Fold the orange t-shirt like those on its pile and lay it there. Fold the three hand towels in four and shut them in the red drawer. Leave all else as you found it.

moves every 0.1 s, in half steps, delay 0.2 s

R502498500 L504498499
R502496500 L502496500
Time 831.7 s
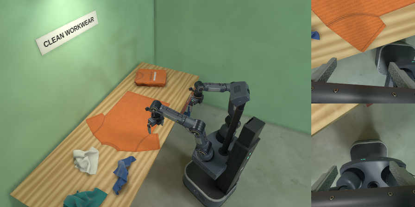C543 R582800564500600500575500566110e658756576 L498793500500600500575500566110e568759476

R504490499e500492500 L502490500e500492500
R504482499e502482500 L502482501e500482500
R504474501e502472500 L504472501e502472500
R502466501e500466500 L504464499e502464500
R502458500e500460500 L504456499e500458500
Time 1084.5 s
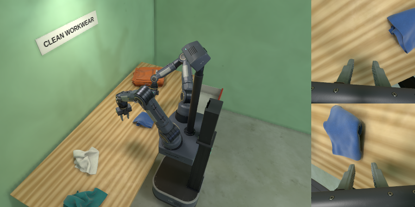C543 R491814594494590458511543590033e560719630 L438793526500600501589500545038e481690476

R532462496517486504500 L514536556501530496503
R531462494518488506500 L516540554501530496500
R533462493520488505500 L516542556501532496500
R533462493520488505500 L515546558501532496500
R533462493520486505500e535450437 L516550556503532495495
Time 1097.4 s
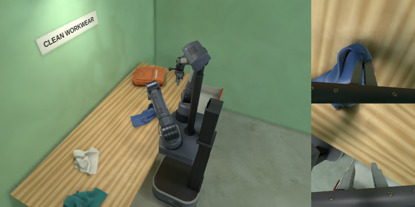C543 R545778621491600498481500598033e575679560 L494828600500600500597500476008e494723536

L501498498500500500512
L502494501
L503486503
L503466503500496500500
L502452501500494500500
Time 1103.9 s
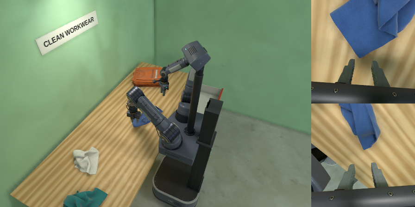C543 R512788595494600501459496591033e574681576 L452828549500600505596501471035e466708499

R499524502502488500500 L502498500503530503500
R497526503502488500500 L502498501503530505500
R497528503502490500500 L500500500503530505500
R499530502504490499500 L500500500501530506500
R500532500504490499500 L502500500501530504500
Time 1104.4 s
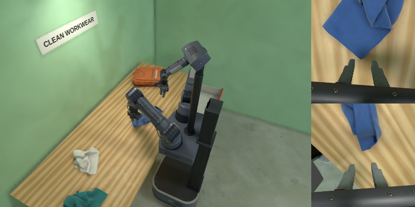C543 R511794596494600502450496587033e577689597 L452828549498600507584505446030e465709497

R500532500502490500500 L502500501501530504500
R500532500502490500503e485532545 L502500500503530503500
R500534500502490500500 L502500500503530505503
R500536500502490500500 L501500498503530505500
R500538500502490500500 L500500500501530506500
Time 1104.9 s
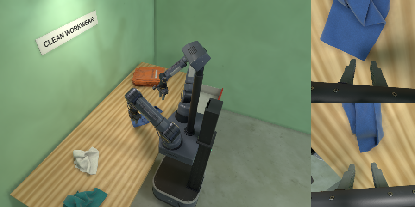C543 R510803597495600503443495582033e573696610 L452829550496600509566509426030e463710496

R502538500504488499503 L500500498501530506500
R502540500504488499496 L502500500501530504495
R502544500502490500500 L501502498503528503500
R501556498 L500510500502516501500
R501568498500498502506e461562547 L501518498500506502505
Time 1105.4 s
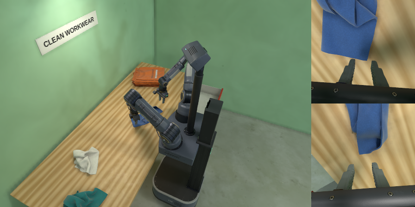C543 R510813598496600505435494576036e567704619 L452829550495599512544513411033e462710494

R501574498e461568549 L502522500
R502570500e463570542 L501522498500500500500
R501558498502500500500 L500518498
R501540498 L500512498
R501520498 L501506498
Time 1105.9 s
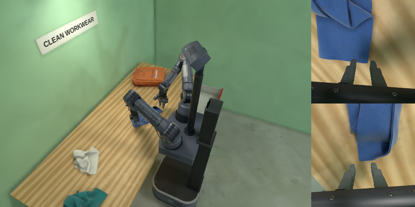C543 R510831598495600504433493574032e558719631 L452834550495599513537514408028e460713496

L501502498
hold
hold
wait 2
R500506498 L501504498
R500514498 L503512497
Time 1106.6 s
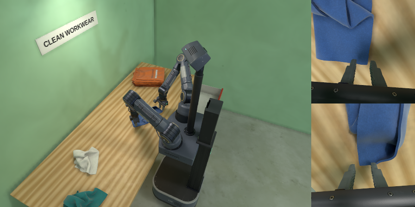C543 R510836598495600505433493574032e555724633 L452836550495599513537514408028e460714497

R501522498 L503522497
R501528498 L503530497
R501532498 L503534495
R501530498 L503532495
R500522498 L503524495
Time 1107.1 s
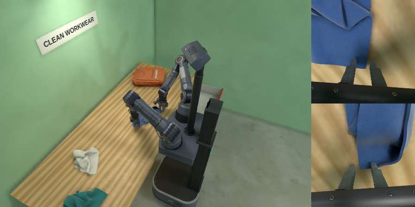C543 R510842598495600505433493574032e553728635 L452841550495599513537514408028e459716499

R500514498 L501514496
R501506498 L501506496
hold
hold
R500504500500500500496 L501504498500500500496
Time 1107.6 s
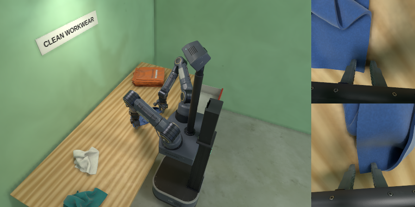C543 R510845598495600505433493574032e551733637 L452845549495599513537514408028e459719502

R499504502500500500492 L500504500502500501493
R497504503500500502500
R497504505502500501487 L499506502502500501489
R498504500 L499506504
R499504502500500500495 L499506504504500501485
R497504503500502502500 L498506507
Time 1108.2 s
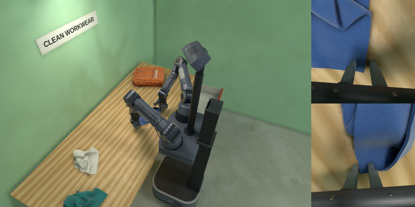C543 R510845598494600506433491574020e551733637 L452845549494599515537516408029e459719502

R499504504500502502495 L498506507505500503482
R499504502 L499506504504500501500
R500504502500500500497 L500506500502500501497
R499504502502500500500 L500506500502500501500
R499506502502500500497 L501506498502500501497
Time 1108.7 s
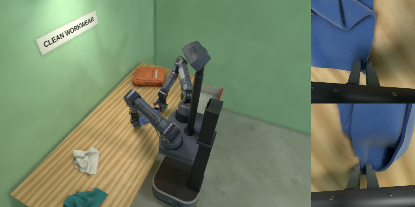C543 R509845599493600507434490574009e552733637 L452845551493598518537520409007e460718503

hold
R502506500500500500500 L501506498
hold
hold
R502506500500500500490
hold
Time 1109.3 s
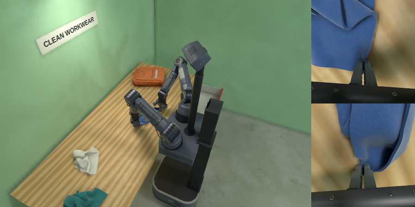C543 R508845600493599508433489574005e551733637 L452845551492598520536521409004e460718504

hold
hold
hold
hold
L501506498500500500490
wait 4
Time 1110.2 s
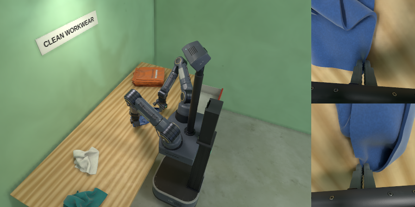C543 R508845600492599508433489574003e551733637 L452845551492598520536522409003e461718504

hold
R500488500 L499490496498496499500
R497468503500498498500e515470492 L498470492496492499500
R493444504500494500500 L495446487496488499500
R492428502500492500500 L494428485498486499500
R486418503500490500500 L491420480498484499500e516452448
R481416505500490500500 L490420476497482497500e520452447
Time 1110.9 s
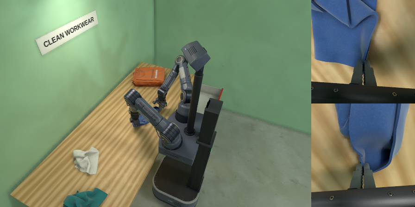C543 R507840601493599508432490573003e554728635 L451839550492598518541520411003e461714500

R475416508500488502500 L487418472498478499500e523454446
R471416509500486502500 L485416467498474499500e527454444
R467420508500486502500 L484418461500474500500
R463424509502486501500 L482422461500474500500
R459424510502486501500 L479424460500474500500
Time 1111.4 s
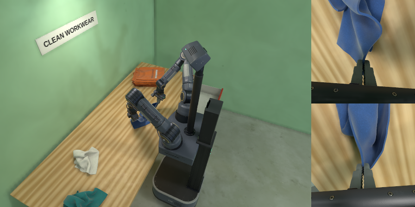C543 R502818603491599507425489565003e561710624 L448818544490598514556517419003e467702486

R457422509502486501500e509484487 L479424458500474500500
R457420511501486504500 L481420457500474500500
R459420510501486504500 L481420459500474500500
R459422510502486501500 L480422464500474500500
R457424511502486501500 L478422464500476500500
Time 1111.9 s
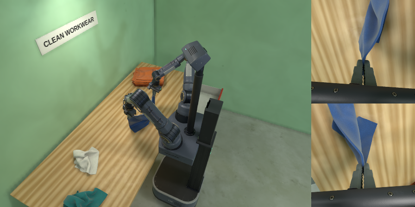C543 R491798605489599507418486556003e565703619 L443798534487598512573518434003e476692471

R457426511503486503500e490502501 L478424464500478498500
R459426510501488504500 L479424466500478500500
R463434508500488502500 L482434471500480500500
R467442507502490501500 L485442475498482500500
R474456505502492501500 L487456481498486500500
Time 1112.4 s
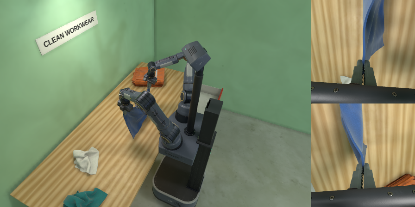C543 R480779609486599507413484546003e564702617 L437778525485598509585518450003e485687461

R483468504 L492468485500490500500
R490482502500496502500 L496484493
L499494496
hold
hold
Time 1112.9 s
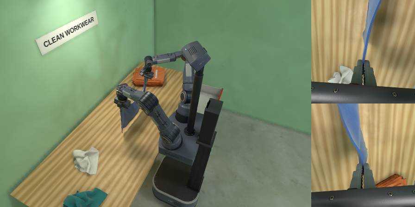C543 R474769610484599507410483540003e560702617 L434768521484598507590517460003e489686458

hold
hold
hold
R501498498500500500500
hold
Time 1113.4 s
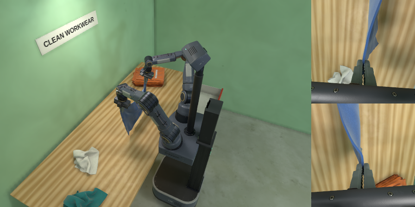C543 R474769610484598507410483540003e560702617 L434768521484598507590517460003e489686458

hold
hold
hold
hold
hold
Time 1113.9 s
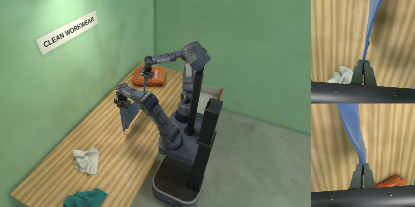C543 R474769610484598507410483540003e560702617 L434768521484598507590517459003e489686458

hold
hold
hold
hold
hold
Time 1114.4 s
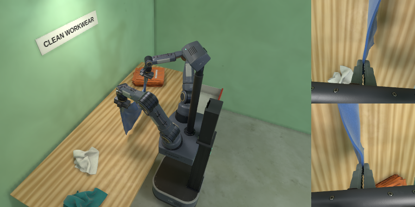C543 R474769610484598507410483540003e560702617 L434768521484598507590517459003e489686458

hold
hold
hold
hold
hold
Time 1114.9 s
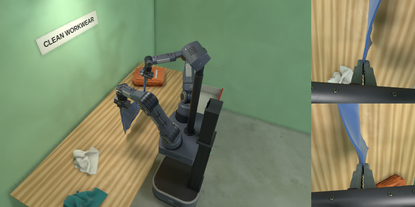C543 R474769610484598507410483540003e560702617 L434768521484598507590517459003e489686458

hold
hold
hold
hold
hold
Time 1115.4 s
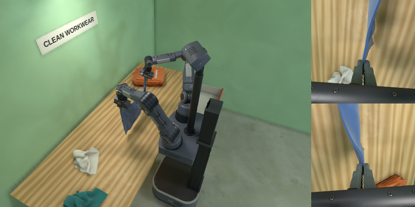C543 R474769610484598507410483540003e560702617 L434768521484598507590517459003e489686458

hold
hold
hold
hold
hold
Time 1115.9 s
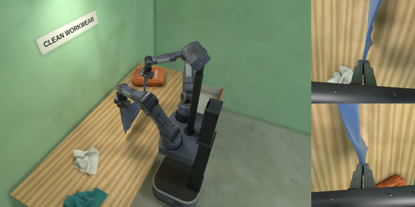C543 R474769610484598507410483540003e560702617 L434768521484598507590517459003e489686458

hold
hold
hold
hold
hold
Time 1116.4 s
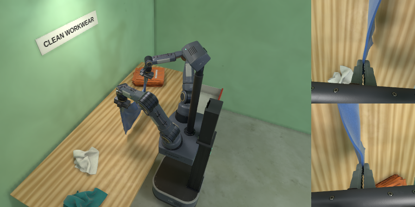C543 R474769610484598507410483540003e560702617 L434768521484598507590517459003e489686458

hold
hold
hold
hold
hold
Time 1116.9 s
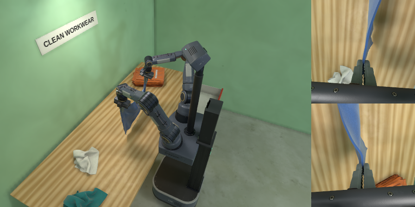C543 R474769610484598507410483540003e560702617 L434768521484598507590517459003e489686458

hold
hold
hold
R491498506500500502500 L490498501500498502500
R481498513501500504500 L474498505501498504500
R468500521503500505500 L461500508503500503500
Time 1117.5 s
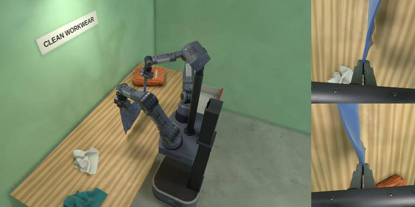C543 R474769610484598507410483540003e560702617 L434768521484598507590517459003e489686458

R461498525503500505500 L455500511503500505500
R456498528504500507500e468524519 L450498513504500507500
R454500528504498507500 L448500515504498509500
R448506530504498509500 L445506518504498509500
R449514527504500509500 L447514518504500509500
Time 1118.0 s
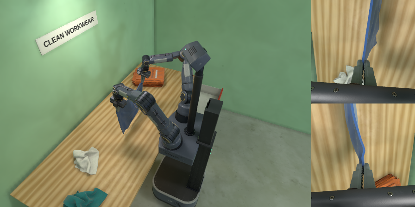C543 R465769616480598509411479540003e555706620 L424768524481598509589521460003e484688461

R465524517505500511500 L462524512505500511500
R489534505505500511500 L485534504505500511500
R517540494506500509500 L515542492504500509500
R534544487506500507500e530498505 L531544484502500508500
R541544483503500505500 L538544480501500506500
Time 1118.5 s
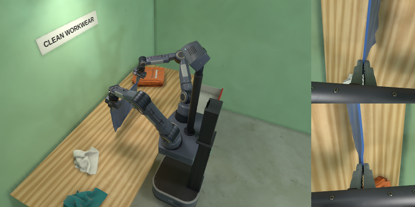C543 R455774621473596511413471539003e549711623 L413773528473595512587530461003e479690465

R541540481501500504500 L541540481501500504500
R541534481 L540536479
R545534480 L542532479
R546532480 L546532478
R548530479 L548530477
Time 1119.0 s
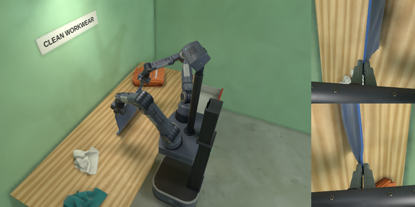C543 R464785617469594514414466538003e557709623 L422784524469594514586534461003e482688463

R548528479 L548530477
R548528479e525490494 L548530477
R548530479e523492494 L547530475
R548530479e522492490 L547530475
R546530480e518490489 L544530476
